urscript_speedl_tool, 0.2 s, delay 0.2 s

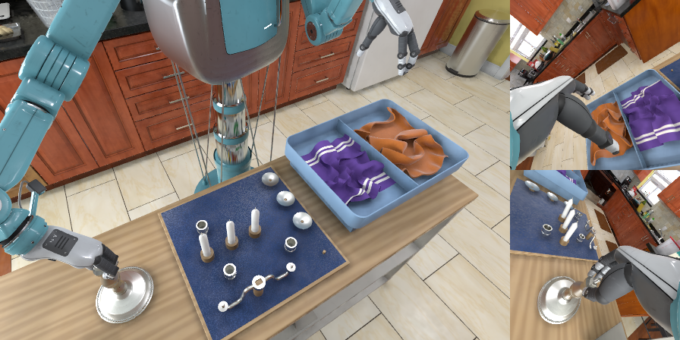R -299 554 220, 0 100 0, 98 0 -20, 22, tips 16 28 124, 24 65 125, 6 65 125. L 317 341 658, 0 100 0, -70 0 72, 96, tips 15 12 123, 21 -106 124, 4 -106 125. Base. Camera 713, 1 75 66, 100 -2 0

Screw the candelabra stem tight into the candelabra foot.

speedl(in_tool([0.002, -0.003, 0.002, -0.01, -0.01, 0.11]), a=5) # right
rq_move(244) # right
set_thumb([0.000, 0.000, 0.000]) # right
set_index([0.000, 0.000, 0.000]) # right
set_middle([-0.002, -0.005, -0.006]) # right
speedl(in_tool([0.000, 0.000, 0.000, 0.00, 0.00, 0.00]), a=5) # left
rq_move(0) # left
set_thumb([0.000, 0.000, 0.000]) # left
set_index([0.000, 0.000, 0.000]) # left
set_middle([0.000, 0.000, 0.000]) # left
set_base([0.000, 0.000, 0.00])
